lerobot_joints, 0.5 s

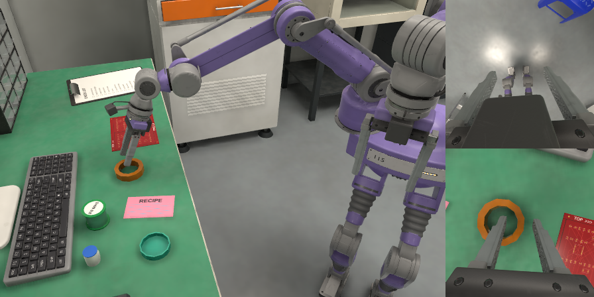R joints 49 49 109 13 61 164, 467 -733 35, 34 -24 -91, -58 -81 0, 44. L joints -25 25 74 -3 83 25, 496 -58 278, 0 0 -100, 0 -100 0, 80. Torso joints 280. Camera 1049 -64 715, -68 -39 -62, -49 87 -1
{"right_j1.pos": 49.4, "right_j2.pos": 49.0, "right_j3.pos": 109.1, "right_j4.pos": 13.0, "right_j5.pos": 61.3, "right_j6.pos": 164.0, "right_grip.pos": 55, "left_j1.pos": -25.2, "left_j2.pos": 25.2, "left_j3.pos": 73.8, "left_j4.pos": -3.5, "left_j5.pos": 82.6, "left_j6.pos": 25.4, "left_grip.pos": 100, "t1.pos": 280.0}

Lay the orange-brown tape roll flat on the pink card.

{"right_j1.pos": 49.3, "right_j2.pos": 50.5, "right_j3.pos": 110.9, "right_j4.pos": 12.9, "right_j5.pos": 61.3, "right_j6.pos": 164.1, "right_grip.pos": 33, "left_j1.pos": -25.1, "left_j2.pos": 25.2, "left_j3.pos": 73.8, "left_j4.pos": -3.5, "left_j5.pos": 82.6, "left_j6.pos": 25.4, "left_grip.pos": 100, "t1.pos": 280.0}
